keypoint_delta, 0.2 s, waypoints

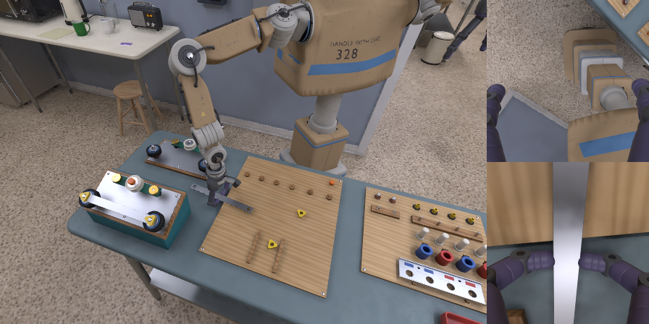R -81 776 574, 4 100 -2, -48 0 -88, 19, tips 0 -19 129, 0 16 129. L 647 312 765, 0 100 0, -93 0 -37, 126, tips 0 75 146, 0 -74 147. Base. Camera 1653, 0 71 70, 100 0 0

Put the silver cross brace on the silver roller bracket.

R500499500493500486508500514t500507497i500489495 L500500500 B500500500
